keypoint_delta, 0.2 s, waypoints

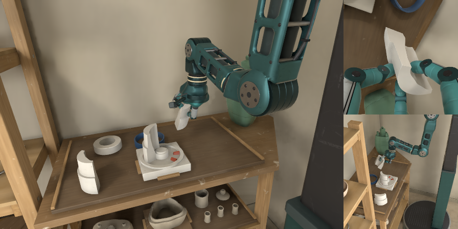R 48 289 758, -14 74 65, -10 -67 74, 22, tips 0 -17 151, 21 12 153, -14 8 150. Base. Camera 449, -2 38 93, 100 5 0

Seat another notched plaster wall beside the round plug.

R480489454505506488533535468t502513493i473483482m517499492 B501500500
